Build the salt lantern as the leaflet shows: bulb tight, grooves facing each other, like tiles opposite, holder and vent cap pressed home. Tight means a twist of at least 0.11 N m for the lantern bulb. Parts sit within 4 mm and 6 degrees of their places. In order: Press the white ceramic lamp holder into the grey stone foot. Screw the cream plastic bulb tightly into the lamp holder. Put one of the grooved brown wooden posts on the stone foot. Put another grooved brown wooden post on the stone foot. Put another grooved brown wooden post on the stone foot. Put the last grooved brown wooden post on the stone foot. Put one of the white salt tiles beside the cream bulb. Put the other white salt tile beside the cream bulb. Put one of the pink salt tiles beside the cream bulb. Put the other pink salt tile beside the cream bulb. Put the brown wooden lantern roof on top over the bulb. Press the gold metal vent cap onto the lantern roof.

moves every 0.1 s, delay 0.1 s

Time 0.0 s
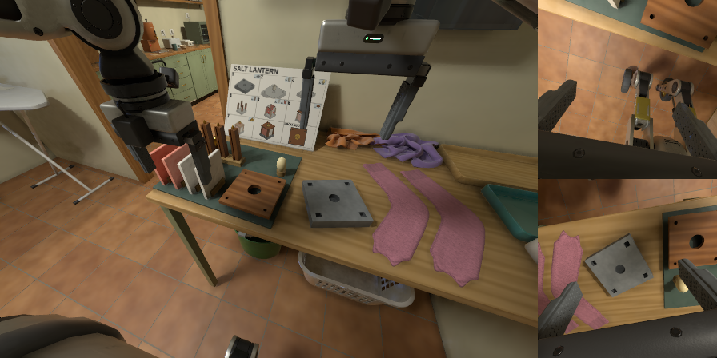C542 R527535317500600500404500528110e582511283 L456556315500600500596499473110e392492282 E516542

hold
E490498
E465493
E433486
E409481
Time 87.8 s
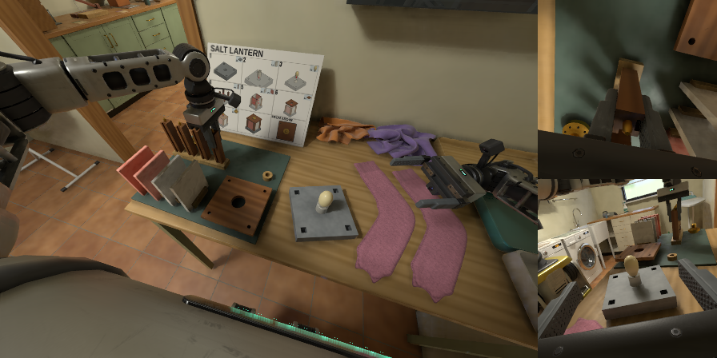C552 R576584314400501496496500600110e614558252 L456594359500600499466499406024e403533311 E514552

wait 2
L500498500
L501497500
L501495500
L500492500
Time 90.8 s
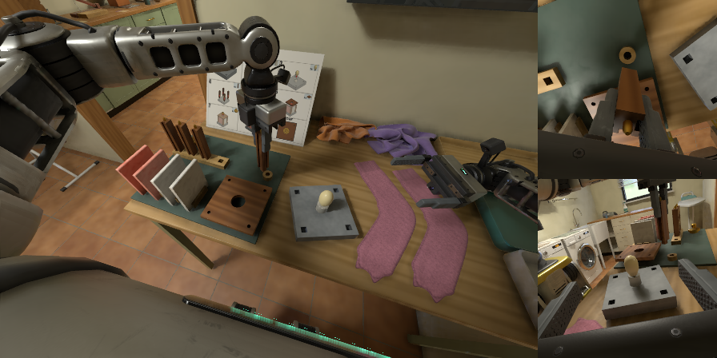C552 R576584314400501496496500600110e615557251 L494580339500600499566499425024e425526321 E514552

L516500489500481500500
L516500489500481500500
L518500490500481500500
L519499490500481500500
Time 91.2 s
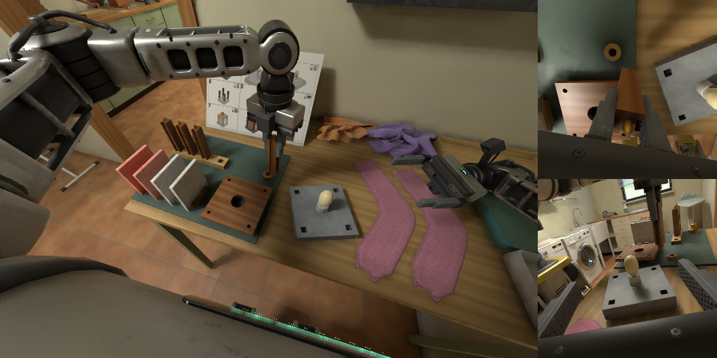C552 R576584314400501496496500600110e615557251 L502581334500600499585499448024e431527322 E514552

L519501490500481500500e517496502
L518502490500481500500
L517500490500481499500
L517499490500482499500
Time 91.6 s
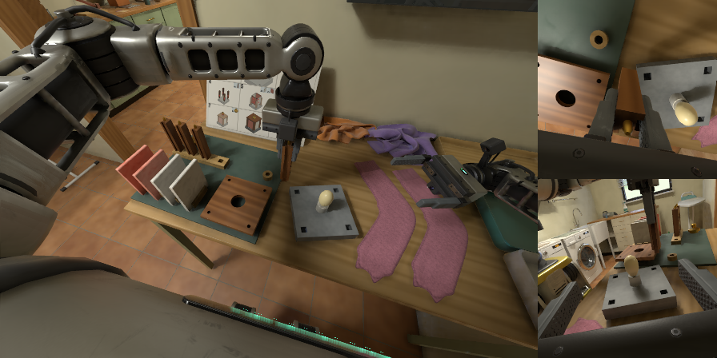C552 R576584314400501496496500600110e615557251 L510581330500600499597500475024e439526323 E514552

L516500491500482500500
L514503492500484500500
L510506495500490500500
L505509498
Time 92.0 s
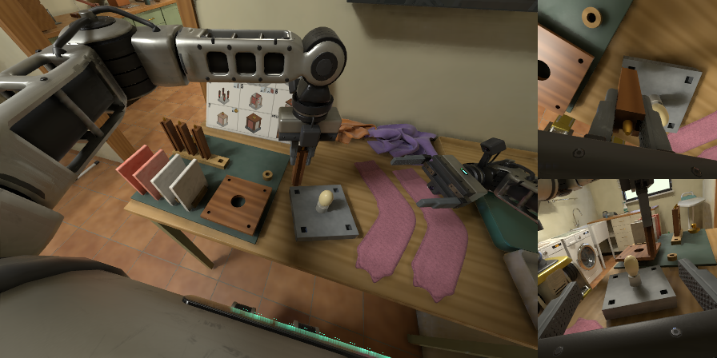C552 R576584314400501496496500600110e615557251 L518582325501600500600499504024e446526324 E514552

L502510500
L501510500
L501508499
L500505500
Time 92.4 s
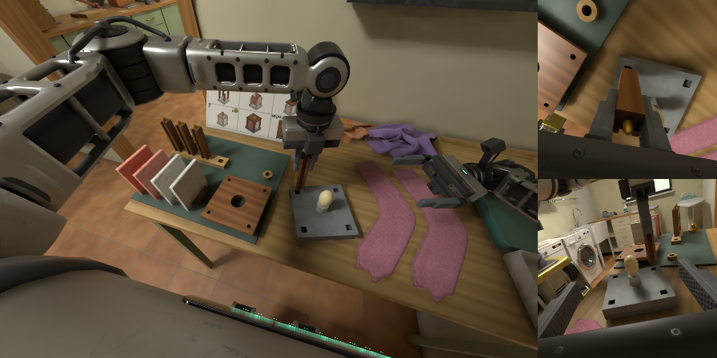C552 R576584314400501496496500600110e615557251 L519586325500600499600500505024e447529324 E514552

hold
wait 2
L500500500
L500501500
L500502500
